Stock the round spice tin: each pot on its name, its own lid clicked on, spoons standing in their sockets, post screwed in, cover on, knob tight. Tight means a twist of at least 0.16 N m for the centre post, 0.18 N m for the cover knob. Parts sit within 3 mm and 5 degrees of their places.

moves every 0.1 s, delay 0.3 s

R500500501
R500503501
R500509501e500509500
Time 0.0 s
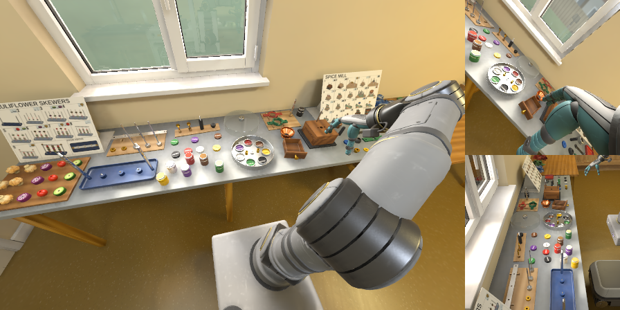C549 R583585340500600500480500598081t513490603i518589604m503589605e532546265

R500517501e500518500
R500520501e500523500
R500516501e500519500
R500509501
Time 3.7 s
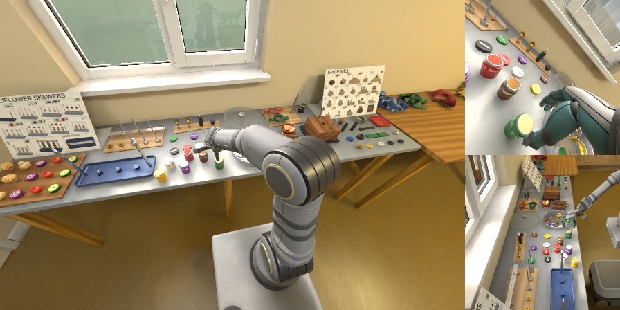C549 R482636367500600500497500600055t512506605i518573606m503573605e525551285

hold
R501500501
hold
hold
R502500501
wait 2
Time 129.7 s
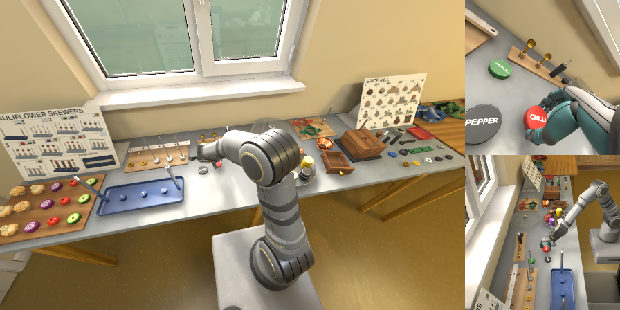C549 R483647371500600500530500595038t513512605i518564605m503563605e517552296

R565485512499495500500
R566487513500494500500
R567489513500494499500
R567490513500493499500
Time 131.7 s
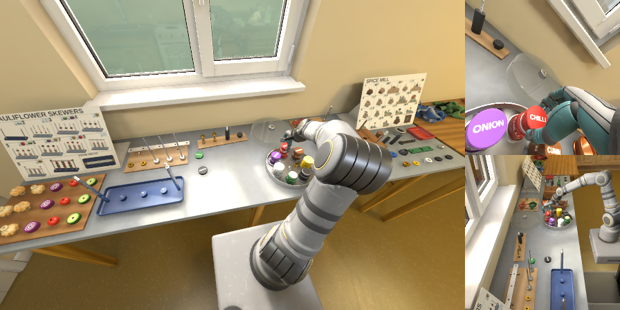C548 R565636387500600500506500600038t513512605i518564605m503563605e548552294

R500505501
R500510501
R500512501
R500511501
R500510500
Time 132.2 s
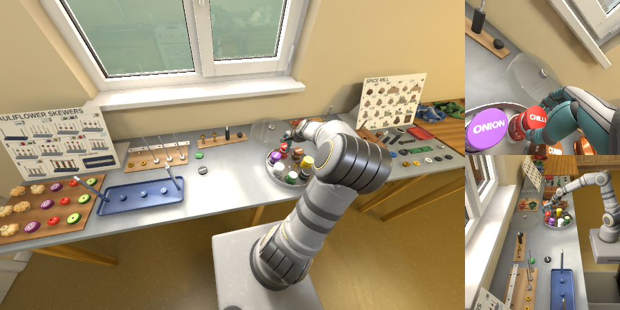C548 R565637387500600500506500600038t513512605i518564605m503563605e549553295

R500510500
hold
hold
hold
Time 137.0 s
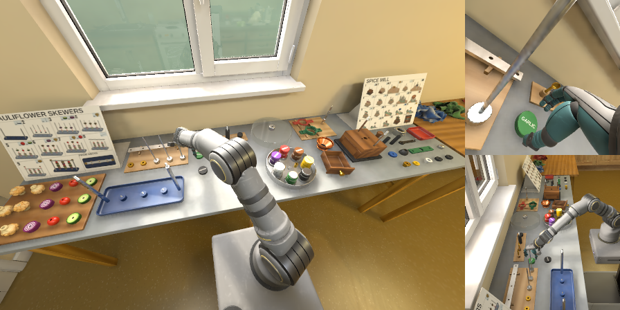C549 R454646388500600500523500597055t513505605i518574605m503573605e498568308

hold
hold
hold
R502500500
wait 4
R500504501
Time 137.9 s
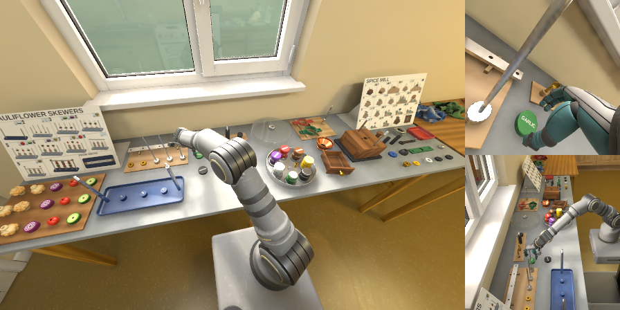C549 R454647388500600500523500597055t513505605i518574605m503573605e499568308

R500510501
R501516501
R501519500
R501516500
R501511500
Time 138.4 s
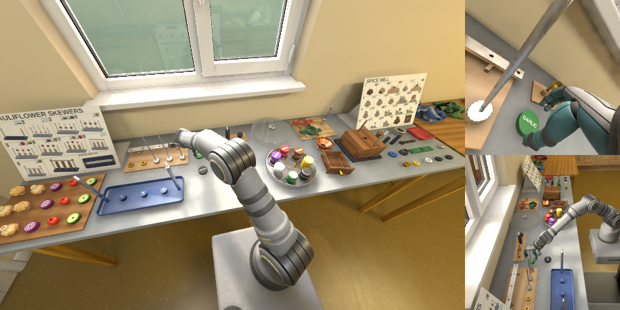C549 R454649388500600500523500597055t513505605i518574605m503573605e498569308

R501506501
R501503501
hold
hold
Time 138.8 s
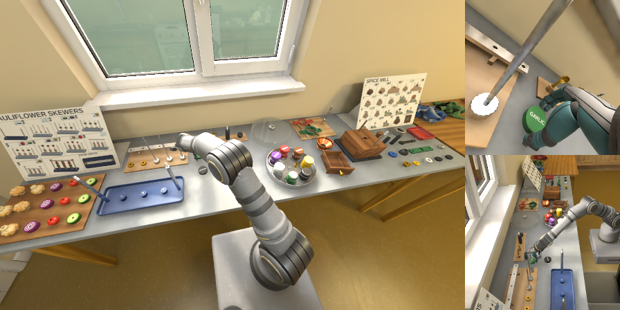C549 R454654388500600500523500597055t513505605i518574605m503573605e497571309

hold
Rt500504500i499495500m500495500
hold
Rt500504500i500495500m500495500
Rt500504500i500495500m500495500
Rt500504500i500495500m500495500
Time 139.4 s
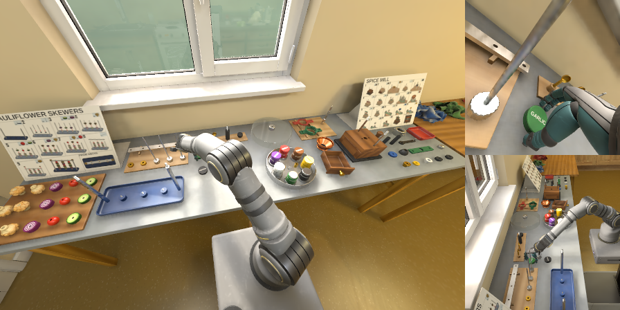C549 R454654388500600500523500597052t513507605i518572605m503571605e496571309

Rt500504500i500495500m500495500
Rt500499500i500499500m500495500
Rt500501500m501500500
Rt501510499i500494499m500498499
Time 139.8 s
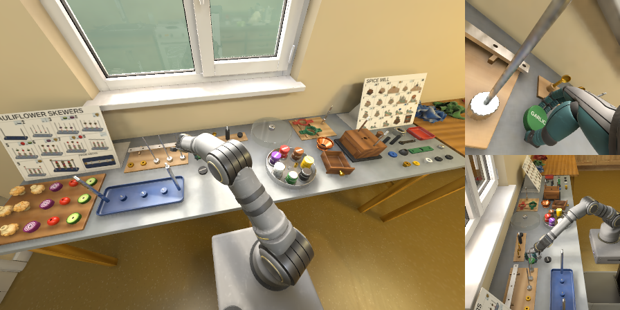C549 R454654388500600500523500597043t513510605i518566605m503565605e496571309

Rt501521497i500488498m500496499
Rt502526494i499484497m500492498
Ri499484497
Rt502525494i499482496m501490497
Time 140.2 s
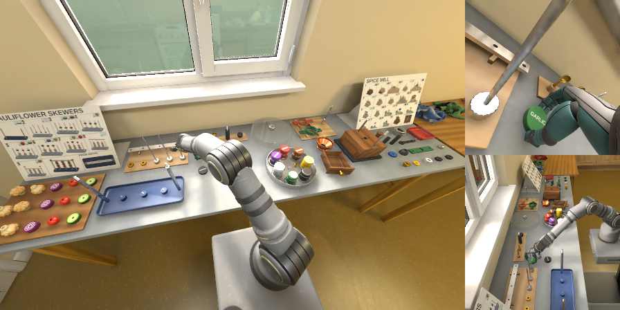C549 R454654388500600500523500597039t513512605i518565605m503564605e496571309

hold
hold
Rm500490498
hold
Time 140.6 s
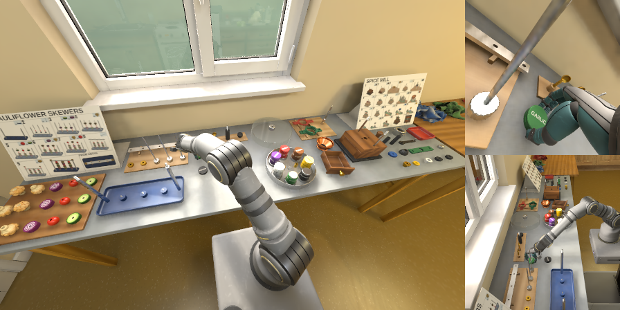C549 R454654388500600500523500597038t513513604i518565605m503563605e496571309

hold
R502492499
R506484498500502500500
R520476493500506500500
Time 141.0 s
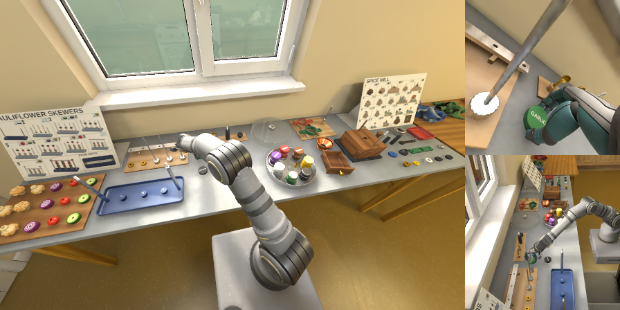C549 R454654388500600500523500597038t513513605i518565605m503563605e496571309

R537474487500512500500
R555475481500519500500
R566479476499525500500
R574483474499530500500
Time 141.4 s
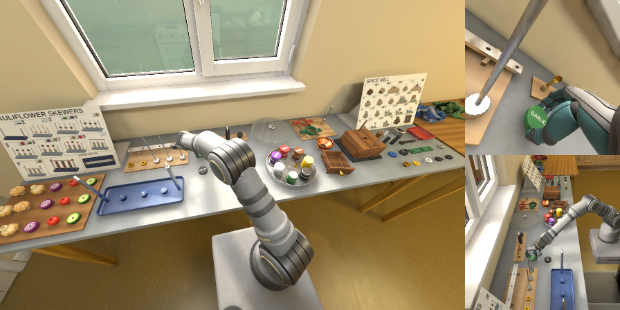C549 R459648386500600501528499596038t513513605i518564605m503563605e500566306

R577486472499533500500
R578487472499536499500
R579488472499537499500
R579489472499539499500
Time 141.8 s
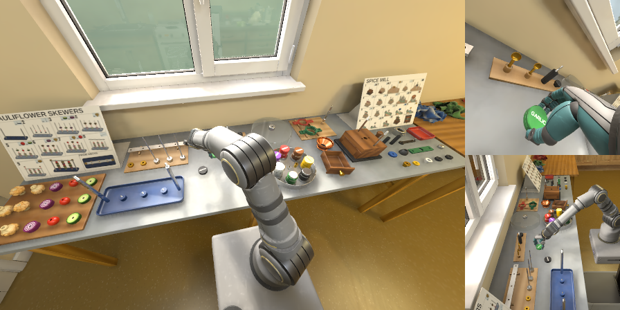C549 R482642378499600500557500582038t513513605i518564605m503563605e508556297

R579489472500539499500
R578489471499539499500
R578489471499539499500
R578489472499538500500
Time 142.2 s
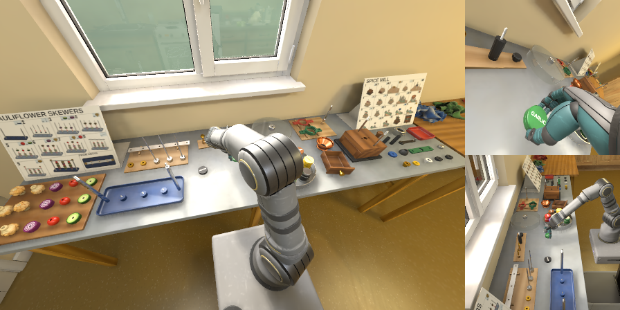C548 R510638370499600501587500550038t513513605i518564605m503563605e516551292

R579489472500537500500
R579490472500534500500
R577491472499531499500
R569494475499526499500
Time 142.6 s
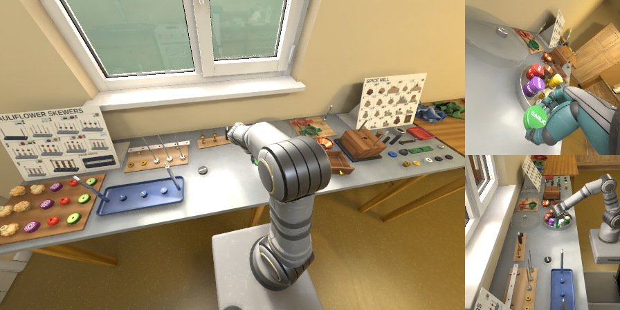C548 R536635360499600501600501508038t513513605i518564605m503563605e523548288

R559497478499521499500
R542502485500514499500
R526507491500508500500
R512509496
